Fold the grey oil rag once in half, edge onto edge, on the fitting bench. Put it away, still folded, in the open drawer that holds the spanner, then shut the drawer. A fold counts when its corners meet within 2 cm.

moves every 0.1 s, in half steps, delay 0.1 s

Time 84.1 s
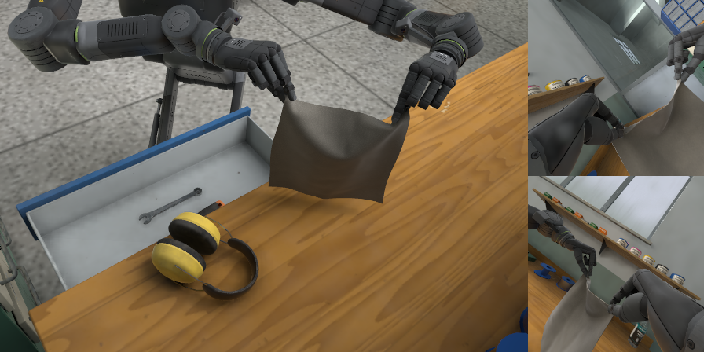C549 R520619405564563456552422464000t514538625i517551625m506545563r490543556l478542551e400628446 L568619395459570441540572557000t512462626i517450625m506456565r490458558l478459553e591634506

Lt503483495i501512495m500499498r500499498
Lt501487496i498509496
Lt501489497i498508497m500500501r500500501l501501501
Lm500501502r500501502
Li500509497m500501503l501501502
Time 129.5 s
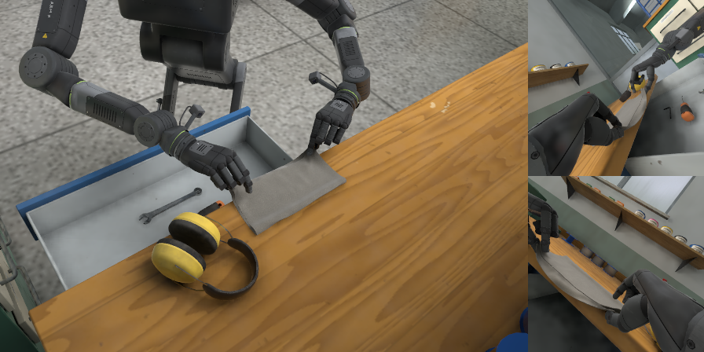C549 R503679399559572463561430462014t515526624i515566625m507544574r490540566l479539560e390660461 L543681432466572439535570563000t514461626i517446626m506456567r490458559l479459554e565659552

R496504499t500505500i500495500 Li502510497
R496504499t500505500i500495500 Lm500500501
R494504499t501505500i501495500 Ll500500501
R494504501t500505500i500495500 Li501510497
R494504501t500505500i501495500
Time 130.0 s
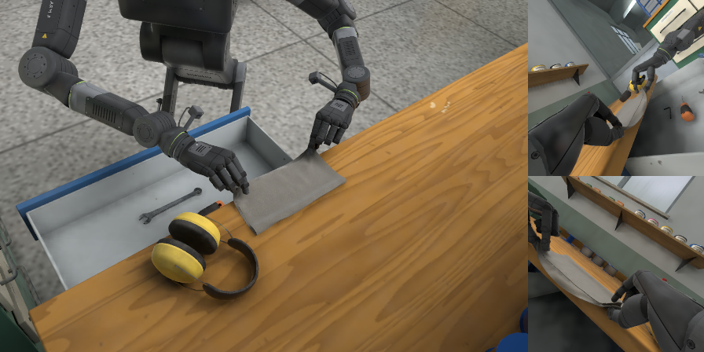C549 R502680399559572463561430462002t515534624i516558626m507544574r490540566l479539560e389661461 L543681432466572439535570563000t515461626i517447626m506456567r490458559l478459553e565659552

R494504501t500505500i501495500
Rt500505500i501495500 Li502511497m500500499l501500500
Rt500505500i501495499 Ll501500499
Rt500506500i501493498 Lt502489496
Rt500505499i500496499 Lt501488496m500500499r500499499
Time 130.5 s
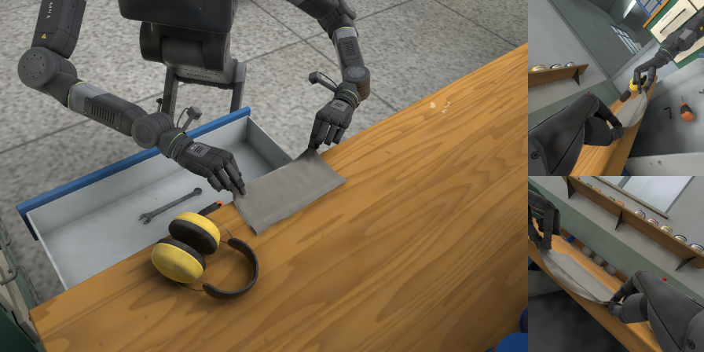C549 R501681399559572463561430462000t515539625i517554626m507544574r490540566l479539560e389661462 L543681432466572439535570563000t514461626i517447626m506456566r490458559l478459554e565659552

Rt501510497i501492498m500500499r500500499l500500499 Li501511496
Rt501514495i502487496m500500497r500500497l501500497 Lt501487496i501511496l500499499
R496488501 L496488499505500497500t501486496i502512496m500499499r500500499
R492470503502502502500t501512496i501489496m500500497r500500497 L490470501509502493500t501485496i502513496m500499498r500500498l500499499
R485452504503504506500t501515495i501489496m500500497r500500497l500500497 L484450500515506492500l500500499
R481440505505506507500t501517495i502487495m500500497 L478440501518508488500t502488497i502510497e570408477
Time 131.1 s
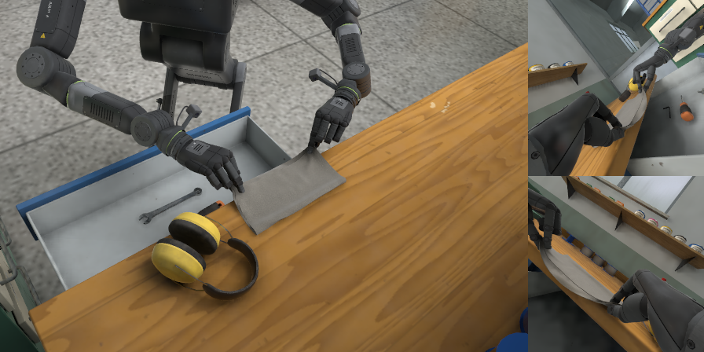C549 R501679400559572463562431462000t515537626i517551625m507544571r490540563l479539557e388661462 L543679432468574441536567565000t514462626i516448626m506455564r490458557l478458552e569655551

R477434505507506507500m500500497r500500497 L474434500520508487500t502490497i502510497m500501501r500500501l500500501e561412470
R473434504507506509500m500500497r500501497l501501498 L470432498520508489500m500501502r500500502l501501501e547432468
R466436497505508509500t502519494i503486494m500500497l501501498 L463436493519504491500t501490497l501501502e536454457
R453446488505510507500m500500497r500501498l500501498 L448444483515500492500m500500502e530480444
R439464473503510505500m500500497r500501498l500501498 L435462471509494495500r500500501e524506431
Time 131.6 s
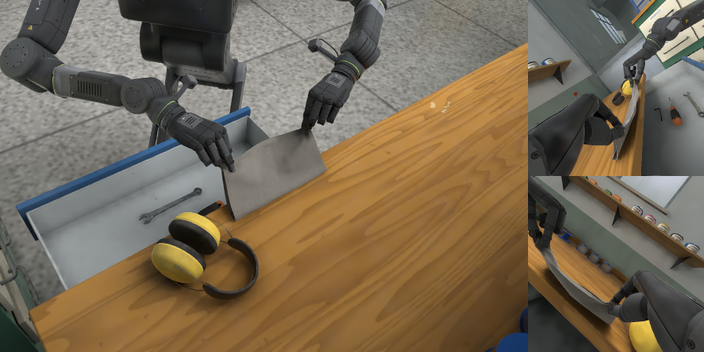C549 R496665401552578464564437456000t515537626i517551625m507544567r490540559l479540554e382653458 L538665433472585455546553571000t515461626i517447626m507456565r490458558l478459553e584635544

R429482460502512502500m500501498 L427482460502488498500e515536421
R424500453502514500500m500501498l500501499 L424498453496484501500t501490497e503556416
R424504451500514500500i497489495r499501499 L424504451491482505500t501489496i501511496e492562412
R424508451500514500500 L422508453491482505500t501488496i501512496m500500499r500500499e486564407
R428508454500512500500r500501499 L426508453495486503500t501486495i502513495m500500498r499500498l500499499e477564402
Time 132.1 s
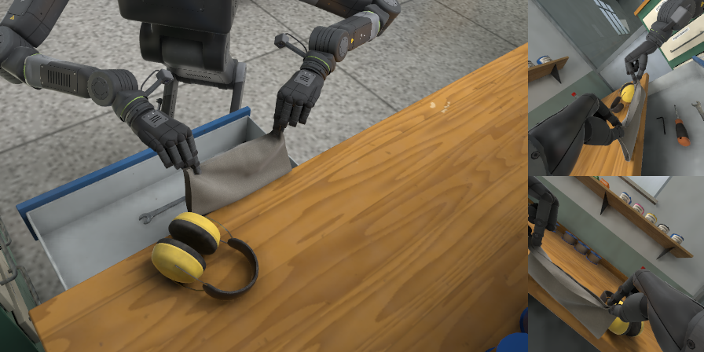C549 R477659391545580460560440447000t512538626i521548625m507545563r490542557l479541551e372648459 L519659423478587456540550577000t515461626i517447626m507456566r490458559l479460554e587644523

R430510454502512500500t506517495r500501499 L428508454498488502500t502484495i503515495r499499498l500499498
R432510454502514502500 L430510452502490500500t502483494i503516494m500499498r500499498
R432512454502514502500 L428512452506494499500
R430512452502516502500 L426514452510498497500l500500499
R428514450502516502500 L422516449515498496500m500500499
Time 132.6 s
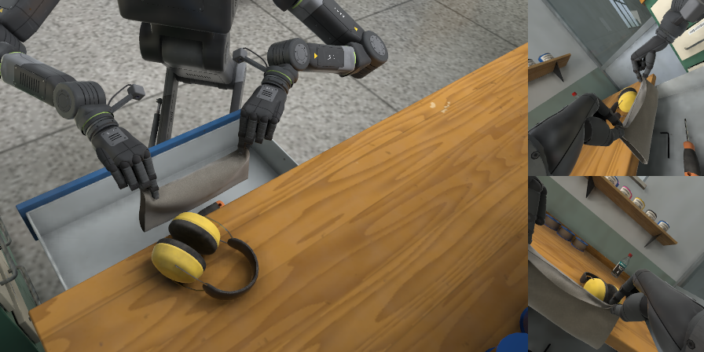C549 R459662379540581456554441440000t509540625i517550625m507545562r490543556l478541551e364646461 L502662410482586453532550580000t515461625i518447626m507455564r490457557l478459552e577660497

R428516450502516502500 L422516447515498494500r499500499
R430520450504516503500 L426518450515500494500
R438530455507518505500 L434528453517498494500
R449540461509516507500 L445540460517494494500
R468552469513514510500 L462554471515490494500
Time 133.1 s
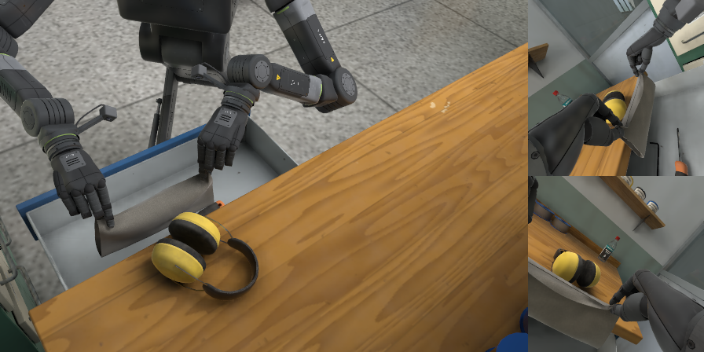C549 R441668366531583454546445430000t509540625i517550625m507545562r490543556l478541551e361643462 L483668397487593465532537587000t515461625i518447626m507455563r489457556l478459551e556670473

R483560477517514510500 L479562479515488496500
R496564487519512511500 L494566487513488496500
R503564492519510511500 L501564492510488497500
R505556495515508510500 L503558496508490497500
R505542497513508508500 L502544498508492497500t501487496i500512495
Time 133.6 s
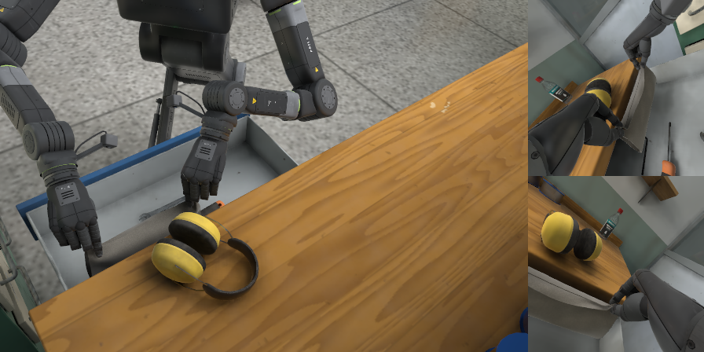C549 R436682360520591463542458420000t509540625i517550625m507545562r490543556l478541551e368644458 L478682392493597475526526593000t515461625i518447626m507455563r489457556l478459551e545674470

R502522500 L502524500t501490497i500509497m500500501r500500501l501500501
Lm500501502r500501502l501500502
R498498502 Lm500501503l501501502
Lr500501502
Lm500500502
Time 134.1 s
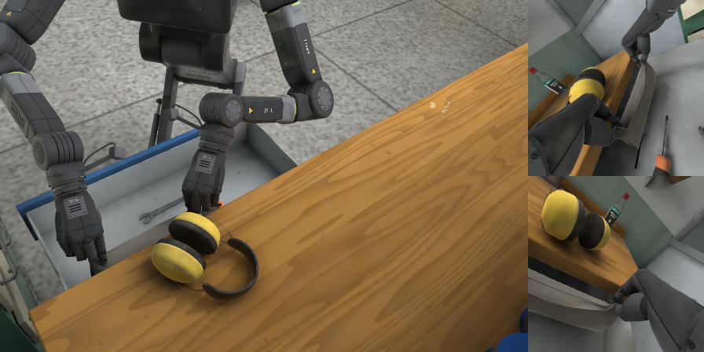C549 R437690360515594469540466415000t509540625i517550625m507545562r490543556l478541551e372645457 L479690391495598480522521595000t514461625i517447626m507456564r490458557l478459552e544676471

Ll500500501
hold
R499496504 L499496504
hold
hold
hold
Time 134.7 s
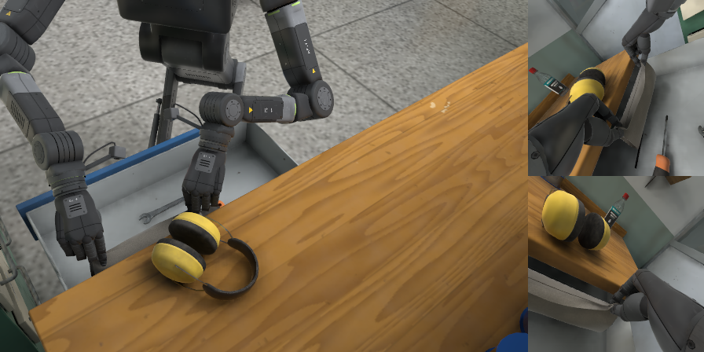C549 R437690360515594469540466415000t509540625i517550625m507545562r490543556l478541551e372645457 L479690392495598480522521595000t514461625i517447626m507456567r490459559l478460554e544676471

hold
R497512504502500502500 L497512504502502500500
R495526507504500503500 L495526507502506500500
R490536513506500503500 L492536515502510498500
R485534518506500503500 L487534518502512498500t501490497
R480534526508500503500 L480534526504514499500
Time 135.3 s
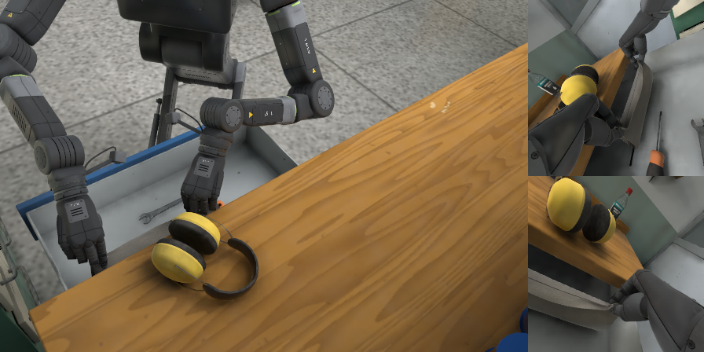C549 R436695361514595471540468414000t509540625i517550625m507545562r490543556l478541551e372646457 L478695393495598481526520595000t514461625i517447626m507456567r490459559l478459554e545677473

R475532533510500503500 L477536533506516499500i501510497
R473528535509500505500 L473528537506518499500
R473526537509500505500 L473526537504518499500
R473528535509500505500 L473528537504520499500
R473530535510500503500 L475530535504518499500
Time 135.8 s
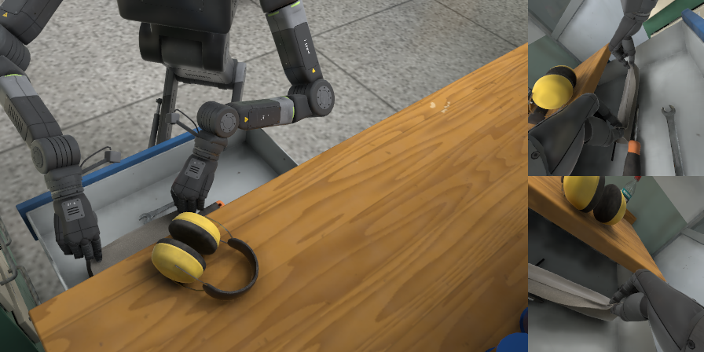C549 R429704370510597479541477412000t509540625i517550625m507545562r490543556l478541551e367648461 L471704401494599486541515590000t514461625i517447626m507456567r490459559l478459554e545678476

R476528531510500503500 L478530531504516499500
R478530529509500505500 L478530531504516499500
R480530526507500505500 L480530528502514498500
R483530524508500503500 L483530524502514498500t501488496i501511496m500500499
R485528520508500503500 L485530520502512498500t501489497i501510497r500499499l501500499
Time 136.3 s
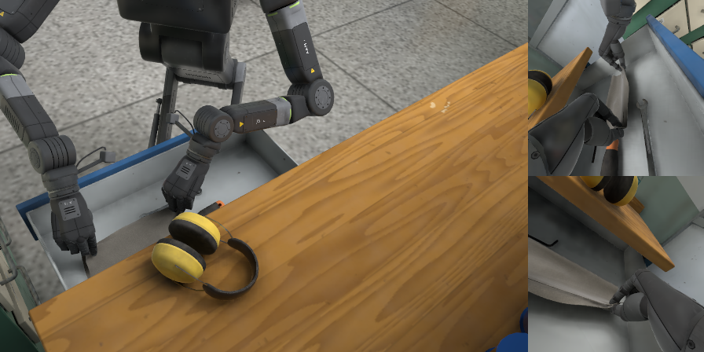C549 R424712377506599487542485410000t509540625i517550625m507545562r490543556l478541551e362649464 L465712409494599490553512584000t514461625i517447626m507456567r490459559l478459554e545679478

R488524516506500503500 L487524518502510498500t502488496i502511496
R493514509 L492514511t502490497i502510497m500500499
L497504506
Lm500500501r500500501l500500501
hold
hold
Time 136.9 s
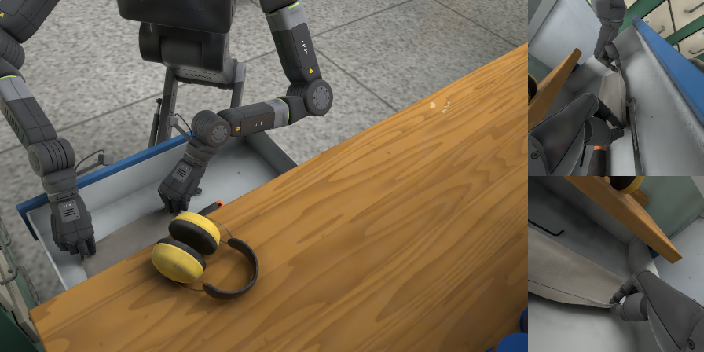C549 R422717380505599490542489410000t509540625i517550625m507545562r490543556l478541551e362650466 L463717412494599492558510581000t514461625i517447626m507456565r490458558l479459553e545680479

R497498504t506513496i501489496m500500501r500500501 L501498504t501493498i500507498m500500501r500501501
R495498505t506502498i500501499m500499505r500500503l500499501 L501498508t501504499i499496500m500501504r500500502l501501502
R495498507t506489500i498517502m500499506r500498508l501498506 L499498510t501515499i499485500m500500506r500499503l501502503
R495496505t506485499i498520501m500498508r500499506l501498507 L499498510t501519499i499479499m500500506r500501506l500501502
R497496508t505485499i498521500m500499507 L499496510i499483498m500500504r500502504l500500502
R497494510t501492500i499513499m500500506r500500502l500500504 L499494510i499489499r500502503l500500502
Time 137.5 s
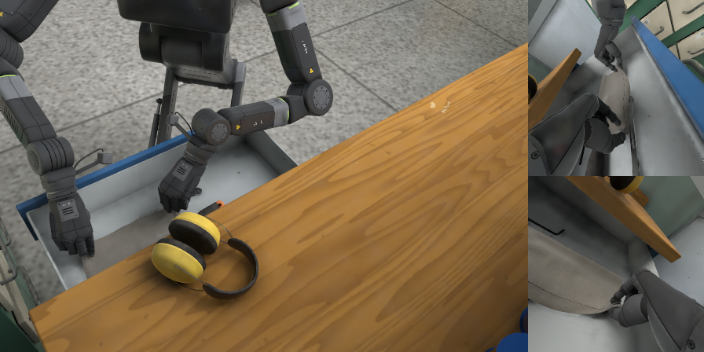C549 R421717381505599490542489410005t514532625i516561628m507544569r490541562l479539556e360650466 L463717413494599492558510581012t515473625i516436626m507456572r490458563l479461556e545680480

R497484510i500503498m500500502r500500502l500500502 L499482510
R495472507i500499499m500501501 L498470512i500499500r500500501l501500502e509492493
R493460507r500499501 L501460510
R495454507r500499501 L501456510
R497438506 L501440508
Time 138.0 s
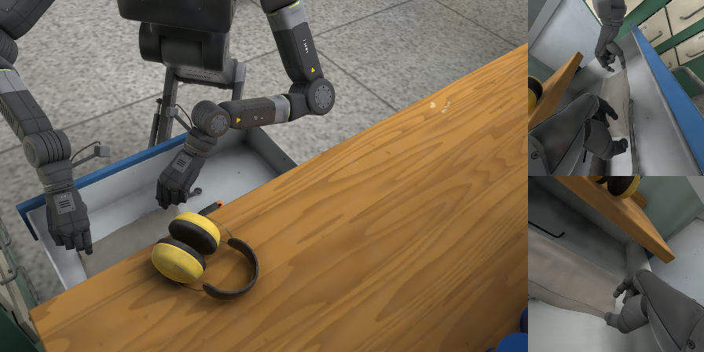C549 R419712383505599490542489410018t515523625i515570625m507544574r490541565l479539560e357648467 L463712416494599491558510581025t515481624i515426625m507457574r490460566l479461559e547679479

R499422504 L499422506
R502410502 L500410502
R500408502 L500408502
R500408502 L500408502
R500412502 L500412502
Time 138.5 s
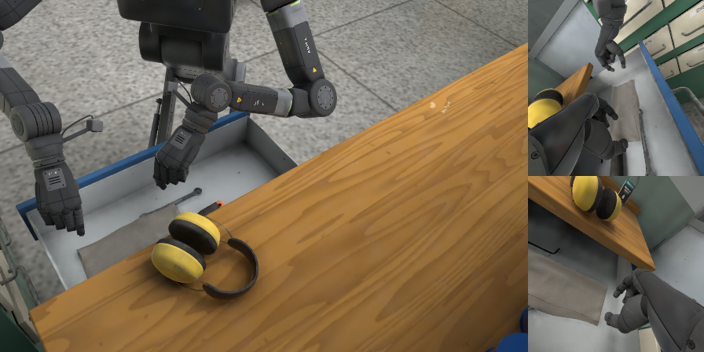C549 R419693383505599490542489410018t515524625i515570625m507544574r490540566l479539560e352640467 L463693417494599491558510581025t515481624i515426625m507457574r490460566l479461559e546676473

R502428502 L500428502
R502444502 L500446500
R500468502 L500468502
R500486502
hold
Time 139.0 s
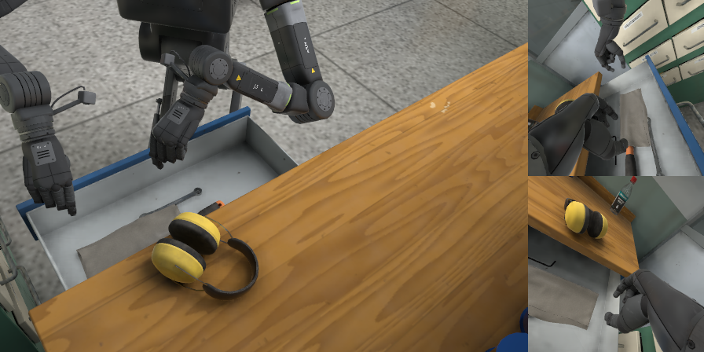C549 R419677383505599490542489410018t515524625i515570625m507544574r490540566l479539560e350632465 L463677417494599492558510581025t515481624i515426625m507457574r490460566l479461559e543672464

hold
R503498525502496502500 L510476499
R507498551506490503500 L521450497
R511498582507486505500t500501500 L535430497498498502500
R514498603507482505500 L547424496498496502500
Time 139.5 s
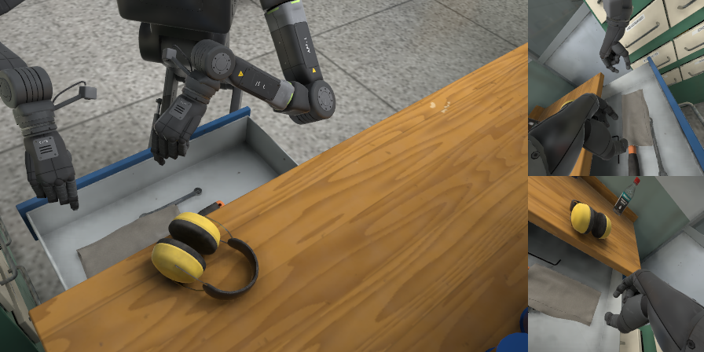C549 R420677388504600492545491411018t515524625i515570625m507544574r490540566l479539560e348632467 L465672416494599492558510581025t515481624i515426625m507457574r490460566l479461559e543670462

R515500615509480507500 L566428493498492502500
R514500617509480507500 L578438488498486502500
R517500615509480507500 L591456486498482502500
R516500617511480508500 L597464485496478501500
R516500617511480508500 L601470486496478501500
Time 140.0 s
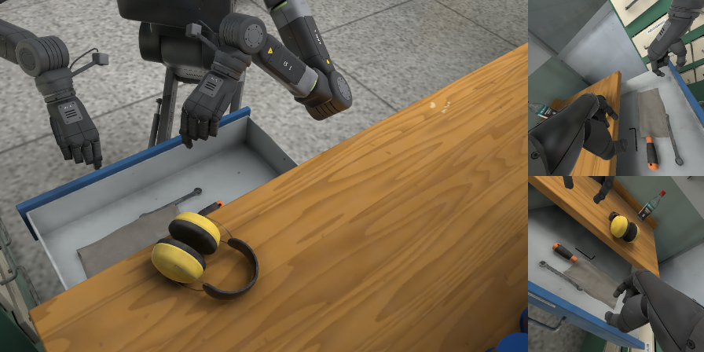C549 R423677416499600498559499419017t515525625i515570625m507544574r490540566l479539560e340630475 L481656413493599489550513586025t515481624i515426625m507457574r490460566l479461559e553662461

R515498615511480506500 L595474487496478501500
R515500615511480506500 L578478490496482501500
R515504613509482507500 L555482493496486501500
R514524603509484507500 L531490496
R510546586507486505500
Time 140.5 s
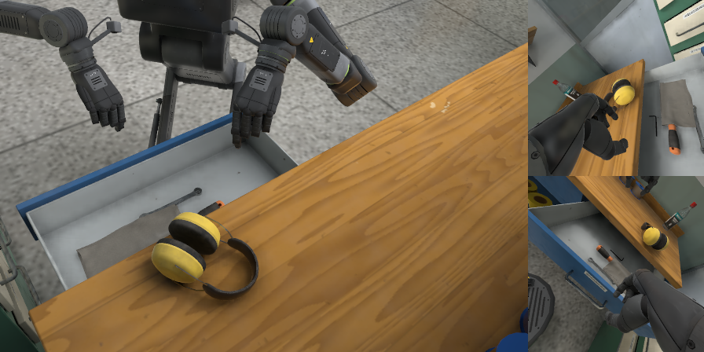C549 R426677442493600505571508430017t515525625i515570625m507544574r490540566l479539560e336630480 L502651410494599484535517592025t515481624i515426625m507457574r490460566l479461559e567657470

R507572553506490503500
R503586523
R502594502 L498498500
R500594498
R500594498
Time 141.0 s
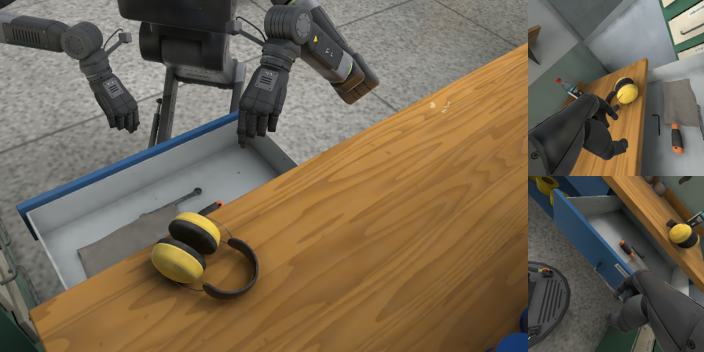C549 R428695457489599509576514436017t515525625i515570625m507544574r490540566l479539560e337640483 L505650410494598483533518593025t515481624i515426625m507457574r490460566l479461559e568657471

R503588496
R512562486
R522536473
R527512465
R527504463
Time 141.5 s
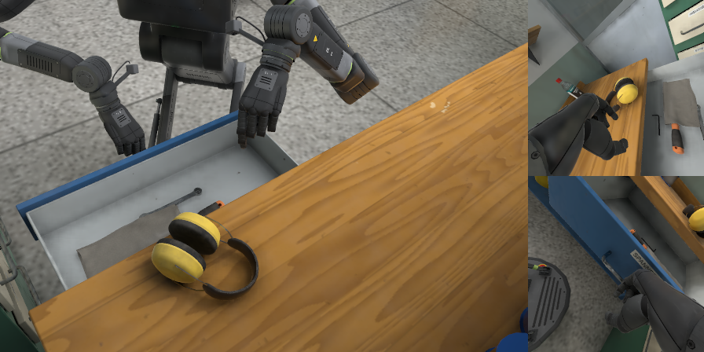C549 R431714454489599509576514437017t515525625i515570625m507544574r490540566l479539560e342649484 L505650410494598483533518593025t515481624i515426625m507457574r490460566l479461559e568657471

R533500454495500495500
R540500445491502491500i499505501
R545502438489504488500i499506501
R547502434488504486500i499507501
R549502434488502486500i498508501
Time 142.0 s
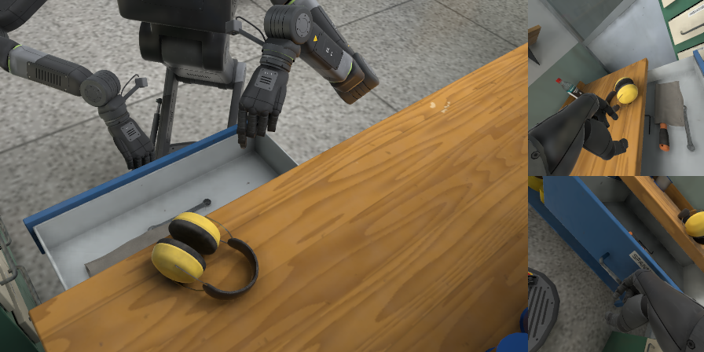C549 R440715443495600505576507436015t515524625i516565625m507544574r490540566l479539560e349652478 L505650410494598483533518593025t515481624i515426625m507457574r490460566l479461559e568657471

R549502434488502486500i498508501
R547500436488504486500
R547500436488504486500i499507501
R547502438488504486500
R549502436486504486500
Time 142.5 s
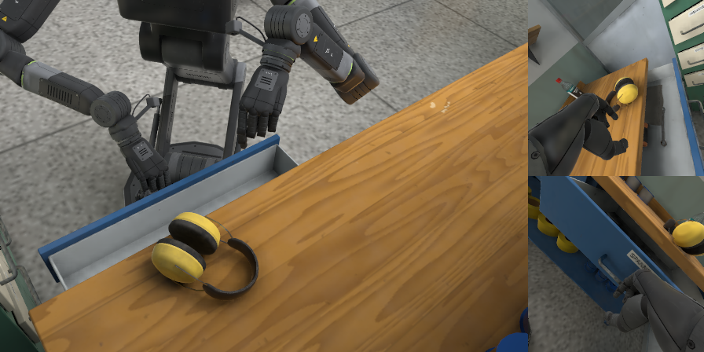C549 R453716426506600494575492434017t515525625i515569626m507544574r490540566l479539560e359657472 L505650410494598483533518593025t515481624i515426625m507457574r490460566l479461559e568657471

R549502438486504486500i499505500
R549502438488502486500
R547502438488502486500
R547502440488504486500i499505500
R544500445489504488500
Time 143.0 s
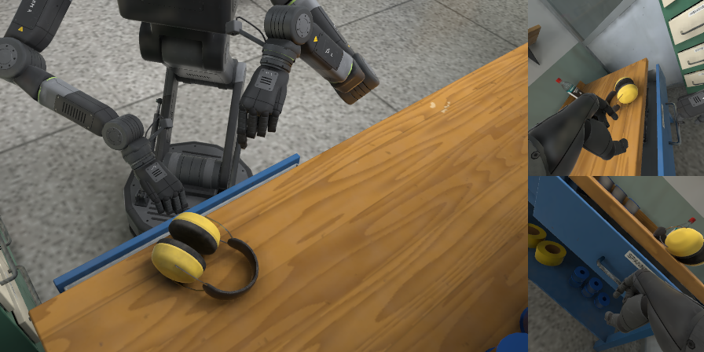C549 R466718409518597484571476434017t515525625i515569626m507544574r490540566l479539560e371661468 L505650409494598483533518593025t515481624i515426625m507457574r490460566l479461559e568657471

R537500451493502491500
R530498460495500495500
R522498469
R520496474
R517496476
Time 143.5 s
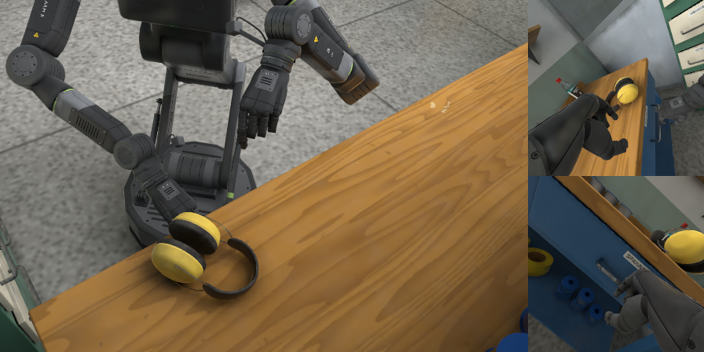C549 R475718397524595478569468435018t515525625i514570625m507544574r490540566l479539560e382661464 L505650409494598483533518593025t515481624i515426625m507457574r490460566l479461559e568657471

R515496480
R513498482i500504500
R508496489
hold
R502498498
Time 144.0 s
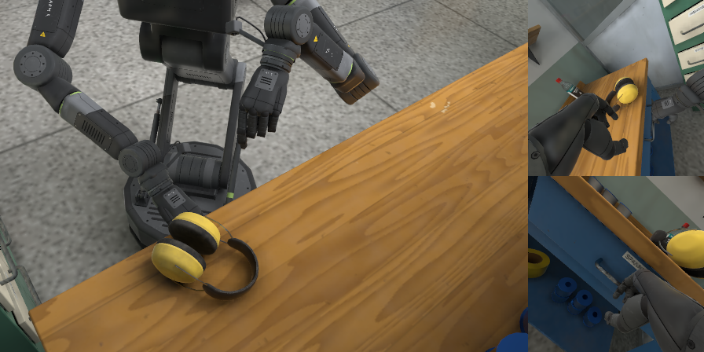C549 R479718392524595478569468435016t515525625i515566625m507544574r490540566l479539560e388659460 L505650409494598483533518593025t515481624i515426625m507457574r490460566l479461559e568657471

hold
Ri498509501
Ri498510502
Ri498511502
Ri498511501 L498500500
Ri499511501
Ri499512501
Ri499512501
Ri499513500
Ri498513500
R495498505t499496500i498517500
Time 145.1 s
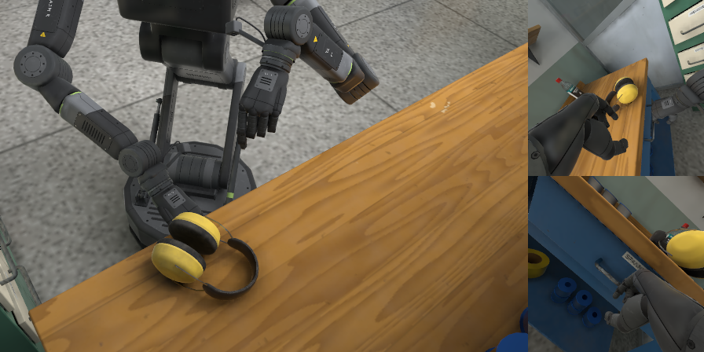C549 R479718392524594477569467435016t515525625i516567625m507544574r490540566l479539560e388659461 L505650409494598483533518593025t515481624i515426625m507457574r490460566l479461559e568657471

R485498520t499491500i498524499
R475494535t500486499i499530497
R465490546t500483500i500531495
R461482551i501513498
R459468551i501495502
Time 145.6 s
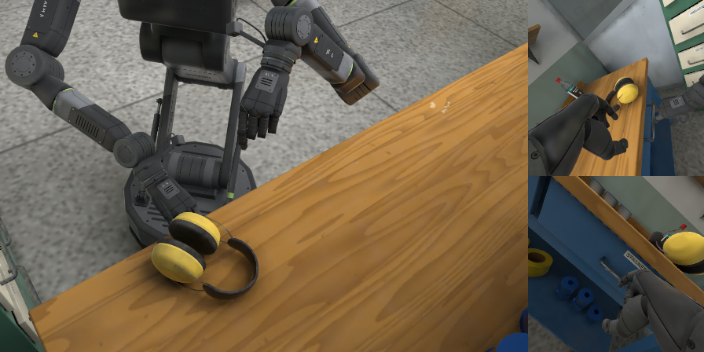C549 R475717398524595478569467435044t515511624i514598623m507544574r490540566l479539560e381662464 L505650409494598484533518593025t515481624i515426625m507457574r490460566l479461559e568657471

R463456549i501487504 L498496502
R465446546500500500500
R473446539i500495501
R478456529i500498500
R485472518
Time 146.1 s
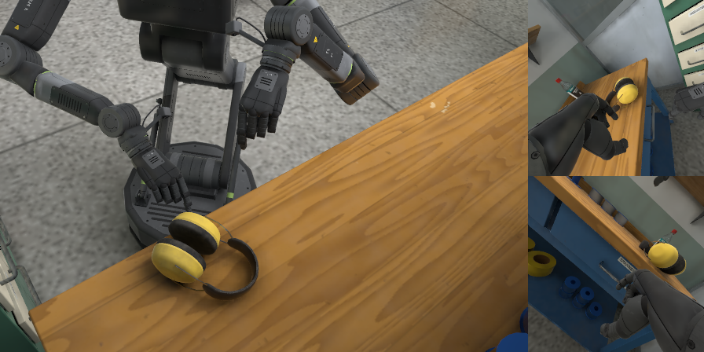C549 R465705410524594477568467435048t515504625i515590626m507544574r490540566l479539560e367661470 L505650409494598483533518593025t515481624i515426625m507457574r490460566l479461559e568657471

R493486509
hold
R498498502
hold
hold
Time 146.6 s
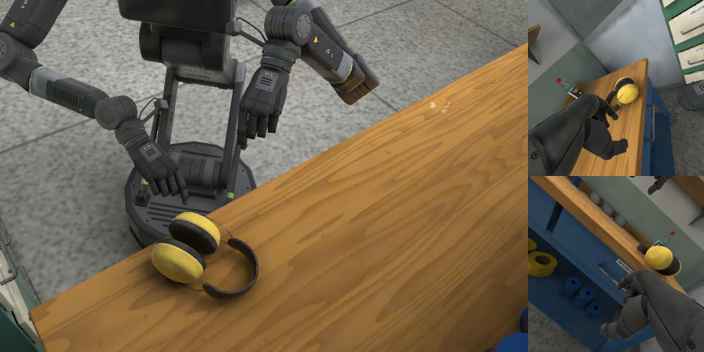C549 R464703412523595477568467435048t515504625i515589625m507544574r490540566l479539560e364659471 L505650409494598483533518593025t515481624i515426625m507457574r490460566l479461559e568657471

hold
hold
hold
hold
hold
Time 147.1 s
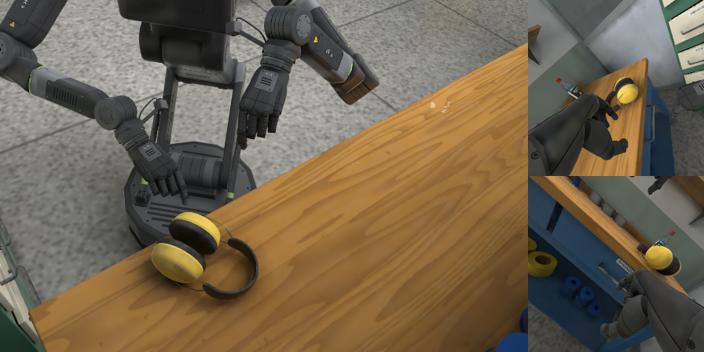C549 R464703412523595478569468435048t515504625i515589625m507544574r490540566l479539560e364659471 L505650409494598483533518593025t515481624i515426625m507457574r490460566l479461559e568657471

done
